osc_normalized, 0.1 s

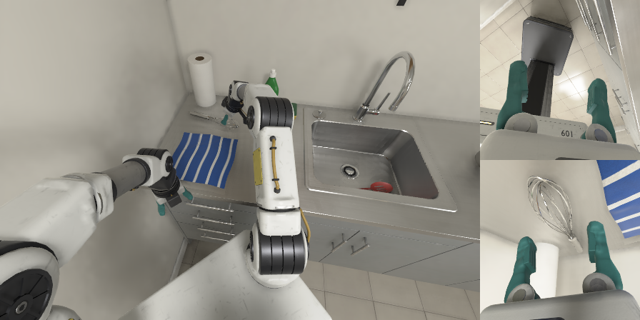R 616 -412 1002, 45 0 -89, -37 91 -19, 61. L 338 -47 1043, 0 0 -100, 0 -100 0, 72. Camera 5 -45 1598, 51 -35 -79, -57 -82 0

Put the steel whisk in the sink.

[0.062, 0.029, -0.016, 0.002, -0.008, -0.003, -0.69, 0.000, 0.000, 0.000, 0.000, 0.000, 0.000, -1.00]
